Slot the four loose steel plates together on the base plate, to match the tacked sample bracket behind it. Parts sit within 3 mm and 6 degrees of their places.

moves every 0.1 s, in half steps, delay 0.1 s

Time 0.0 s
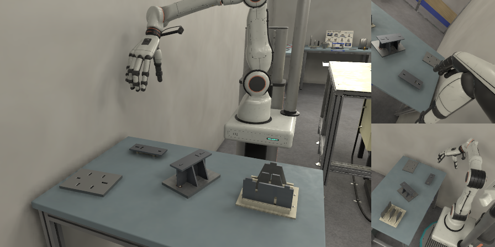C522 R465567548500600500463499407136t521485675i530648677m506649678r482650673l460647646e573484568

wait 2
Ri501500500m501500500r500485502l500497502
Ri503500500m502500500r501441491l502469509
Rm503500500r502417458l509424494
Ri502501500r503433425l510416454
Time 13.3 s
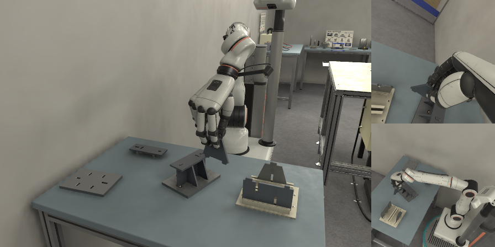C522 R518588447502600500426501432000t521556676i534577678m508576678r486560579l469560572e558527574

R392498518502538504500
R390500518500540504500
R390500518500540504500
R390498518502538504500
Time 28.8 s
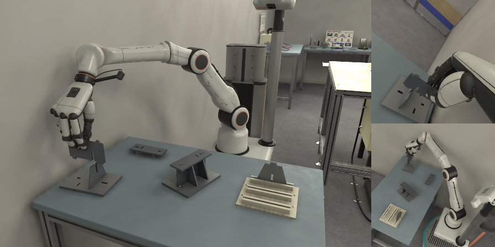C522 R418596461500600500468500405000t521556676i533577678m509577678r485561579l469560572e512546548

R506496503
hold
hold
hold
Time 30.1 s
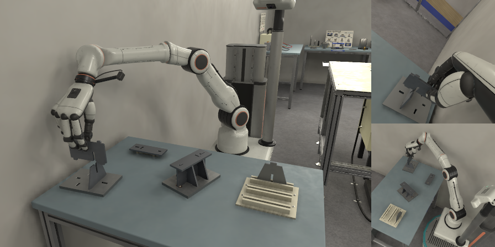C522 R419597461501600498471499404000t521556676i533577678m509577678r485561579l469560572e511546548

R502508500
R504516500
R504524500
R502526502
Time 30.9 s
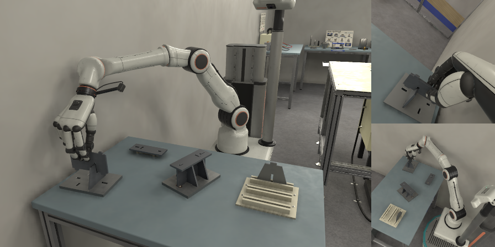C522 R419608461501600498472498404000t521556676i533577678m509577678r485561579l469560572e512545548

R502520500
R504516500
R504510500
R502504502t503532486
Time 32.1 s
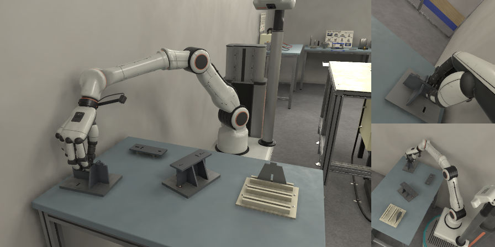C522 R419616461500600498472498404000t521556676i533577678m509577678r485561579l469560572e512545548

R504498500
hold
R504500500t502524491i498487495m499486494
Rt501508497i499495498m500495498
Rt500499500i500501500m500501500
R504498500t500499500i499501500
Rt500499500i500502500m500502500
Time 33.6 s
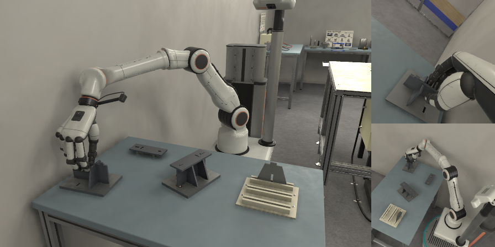C522 R419613461501600498472498404016t521548677i534585678m509585678r486556589l469557581e512545548

R518420500r500500503l500500502
R548424499r499501502l500500502
R581448498500500498500r499501502l501499502
R599468497500500496500
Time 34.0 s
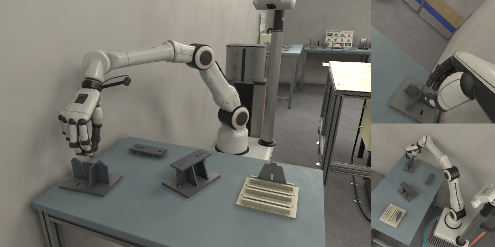C522 R427600461501600497472498404016t521548677i534585678m509585678r486556592l469556583e516542550

R603482498500500496500
R603492498499502494500
R607496498499502490500
R604498500499502490500
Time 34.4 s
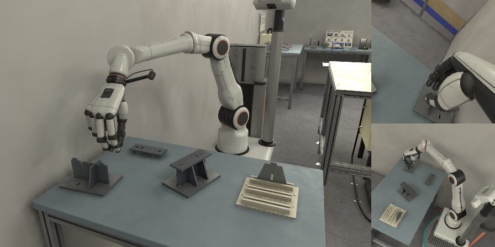C522 R452597460505600496470498405016t521548677i534585678m509585678r486557593l470556584e536532558

R603498498499502490500
R605498498499504490500
R605498498499504490500
R600498500497502490500
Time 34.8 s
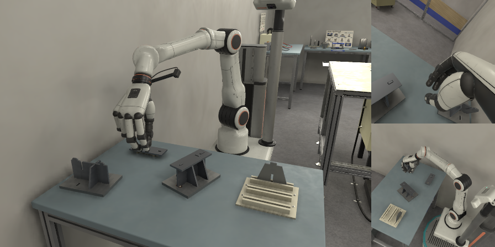C522 R475597460511599495467498406016t521548677i534585678m509585678r486557593l470556584e549528567

R603498498497502490500
R603498498497502490500
R601498498499502490500
R603498498499502490500
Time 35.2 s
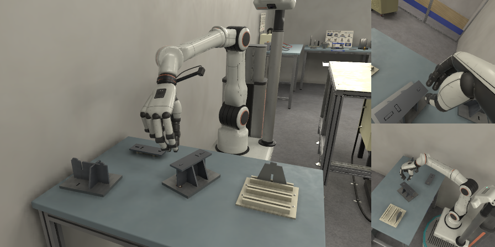C522 R498597459517598492465499406016t521548677i534585678m509585678r486557593l470556584e559527576

R603498498497502490500
R602498500497502490500
R600500500497504490500
R601500498497504490500
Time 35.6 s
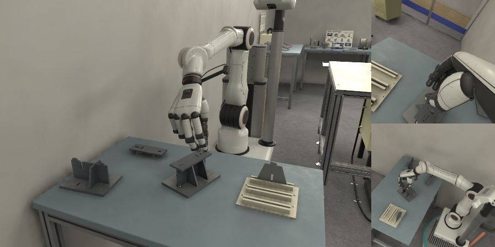C522 R521597458524597490462499407016t521548677i534585678m509585678r486557593l470556584e565528587

R603500498497502490500
R599498497497502492500
R603502498497502492500
R601512498
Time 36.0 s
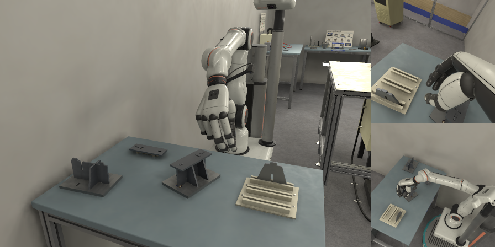C522 R544597458529595487460499408016t521548677i534585678m509585678r486557593l470556584e565530596

R597522497499500494500
R575536497
R546544500
R520536500
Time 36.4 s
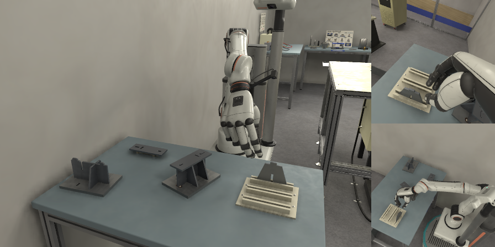C522 R560604457531594486460500408016t521548677i534585678m509585678r486557593l470556584e561530599

R506524501
hold
R500502502
hold
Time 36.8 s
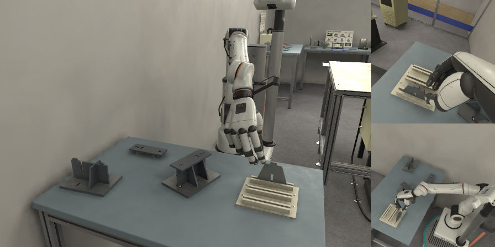C522 R561607457532594486460500408016t521548677i534585678m509585678r486557593l470556584e561530599

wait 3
R496500500
hold
hold
R498498500
hold
hold
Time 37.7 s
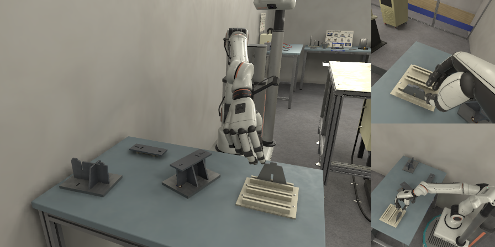C522 R561607457532594486460500408016t521548677i534585678m509585678r486557593l470556584e561530599

R502506500
R504514500
R508526499
R510536497
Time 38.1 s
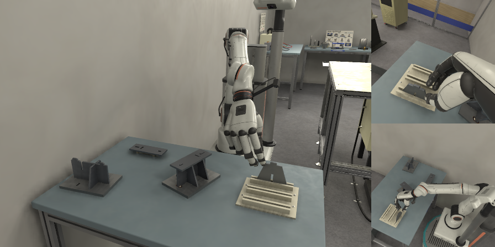C522 R562611457531594487460500408016t521548677i534585678m509585678r486557593l470556584e561530598

R513542495
R512542497t500503500i500497500m500498500
R510530499t500505500i500495500m500496500
R506520501t500505500i500494500m500496500
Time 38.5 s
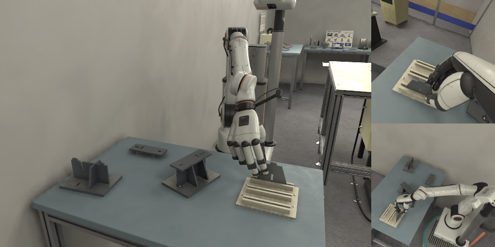C522 R565619456531594487460500408011t521550677i534582678m509583678r486557593l470556584e560529595

R504512500t500505500i500494500m500495500
R502506500t500505500i500494500m500495500
R500502500t501500500i499496500m500495500
Rt500502499m499500500
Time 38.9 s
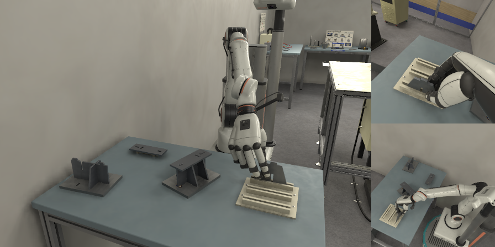C522 R565621456531594486460500408003t521553677i534577679m510578678r486557593l470556584e560529594

R500500500500498500500t502515495i498493497m499496497r500501498l500500498
Rt503528489i497487494m499490494r500500496l501500496
Rt504536485i496483492m499485492r500500496l501501496
Rt504534486r500500496l501501496
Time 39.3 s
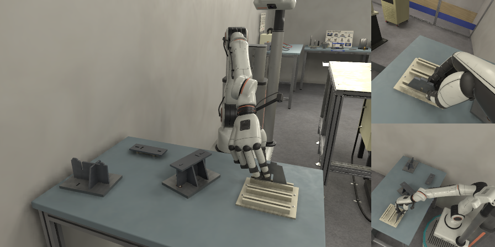C522 R565621456532594487461500408000t521556676i534577678m509578677r486557590l470556581e560529594

Rt504533486i496482493r500501496l501501497
Rr500501496l501501497
R500496502r500501496l500501497
R500480502
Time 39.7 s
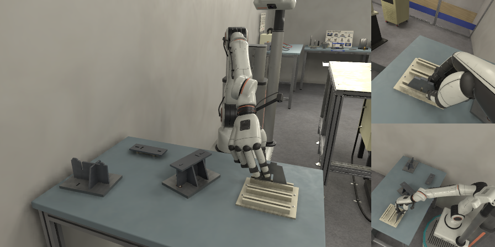C522 R565621456532594487461500408000t521556676i535577679m509578677r486558585l470558577e560529594

R498460502i495482492r500501496l500501497
R494428501
R486404503500502500500r499501497l500501497
R466398503500506500500
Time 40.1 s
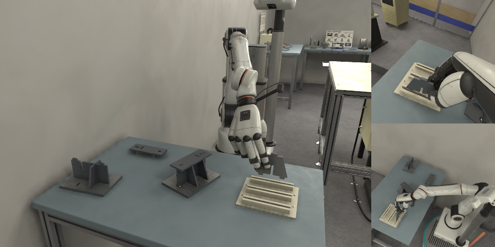C522 R564607456531594486460499408000t521556676i534576678m509578677r486559581l469559573e560530598

R441410504500510500500r499502498
R419432508500516498500
R403450511500522498500
R394474514502530500500
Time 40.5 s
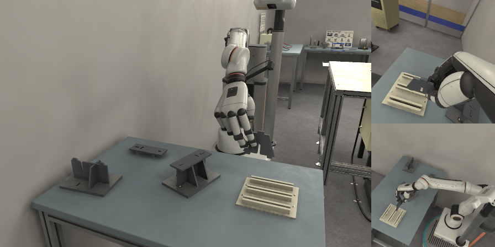C522 R548592457530594482450500414000t521556676i534576678m509578677r485560579l469559572e564531600

R390488514502536502500
R390496514500536502500
R390498514500536502500
R388500513502538502500
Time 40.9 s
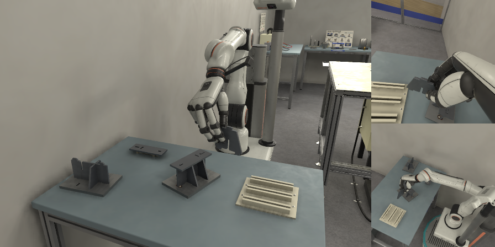C522 R524591460525594475429500430000t521556676i534576678m509578677r485560579l469559572e568530598

R388500513502540502500
R390498514500540502500
R392498514500538502500
R388498513500538504500
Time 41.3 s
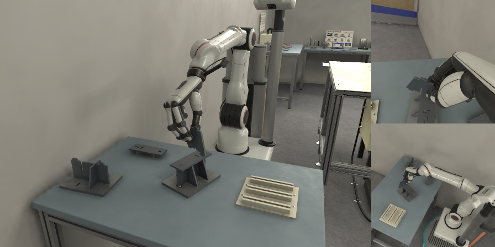C522 R503591462518594470413501450000t521556676i534576678m509578677r485560579l469559572e568529593

R392500514502538504500
R390498514502538502500
R392498512500538502500
R392500512500538504500
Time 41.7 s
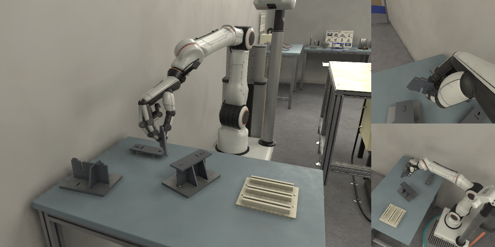C522 R476590464509594466402501479000t521556676i534576678m509578677r485560579l469559572e562527581

R388500513500540504500
R388498513500540502500
R392498512500538502500
R390498512502536504500
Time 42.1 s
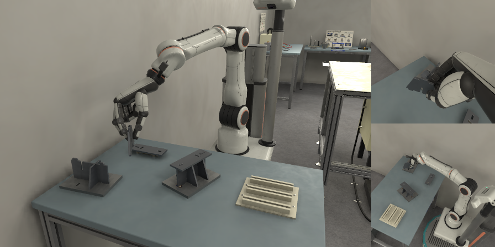C522 R452590467499594465400502507000t521556676i534576678m509578677r485560579l469559572e553527569

R390500512502534504500
R388504511500528502500
R392510512500520502500
R407520511500514504500t503532486r500501500
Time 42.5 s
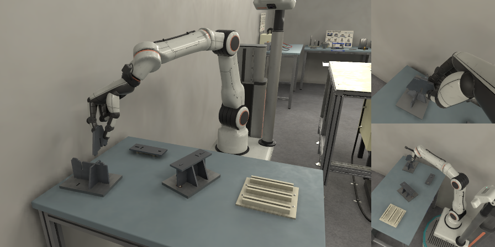C522 R427592469492594467404501527000t521556676i534576678m509578677r485560579l469559572e540531557

R427532509500508504500
R455534508
R478530504
R494522503498502502500
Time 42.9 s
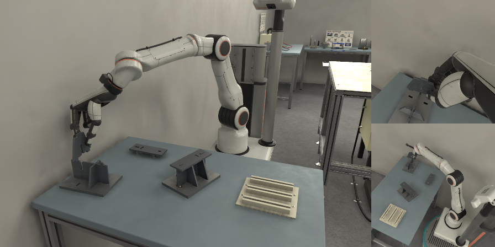C522 R416599470490594468405501530000t521556676i534576678m509578677r486561580l469559572e533534553

R498514502
R500506502
hold
R502496502500500502500
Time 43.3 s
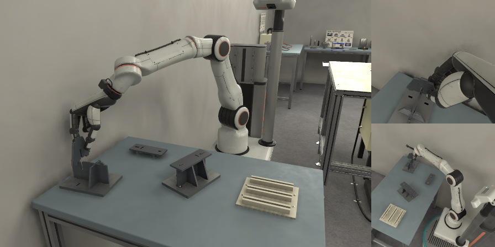C522 R416602470490594467405501531000t521556676i534576678m509578677r486561580l469559572e532534553

hold
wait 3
R504496502
R504494502
R504494502
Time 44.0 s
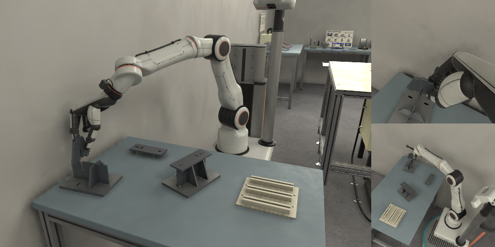C522 R416602470489594468405500531000t521556676i534576678m509578677r486561580l469559572e533534553

hold
hold
hold
R502502502496504500500
R502506502496508502500
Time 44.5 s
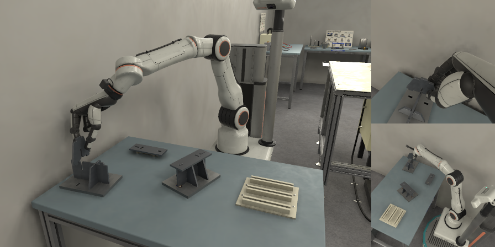C522 R416601470489594467405500531000t521556676i534576678m509578677r486561580l469559572e533534553

R502506502496508502500
R502502502
R502508502498502500500
R502516502
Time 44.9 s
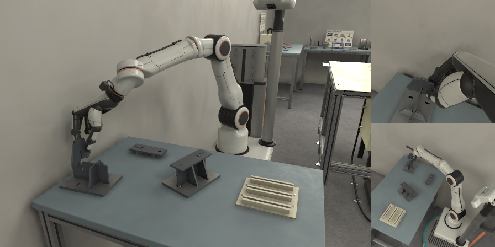C522 R416603470487593466406500535000t521556676i534576678m509578677r486561580l469559572e533534553

R502526502
R502530502
R502532502
R502530502
